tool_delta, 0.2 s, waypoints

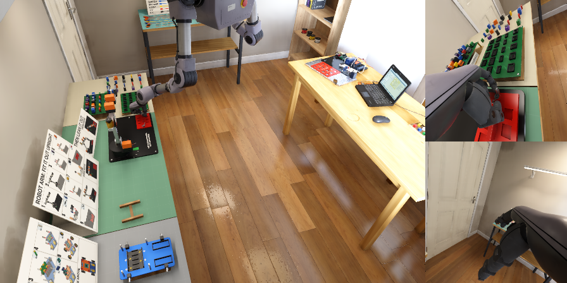R -98 700 2002, -50 86 11, -49 -38 78, 96, tips 15 -12 123, 26 105 124, 5 106 125, -16 106 122, -40 102 103. L -432 1108 1402, 4 100 -3, 78 -5 -62, 8, tips 16 -30 109, 22 -63 110, 5 -43 74, -11 -40 66, -27 -38 59. Base. Camera 1947, 0 69 73, 100 0 0

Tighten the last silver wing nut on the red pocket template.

R500500500 L500499499499498539499t500500500i500501500m500500499r500500500l500500500 B500500500
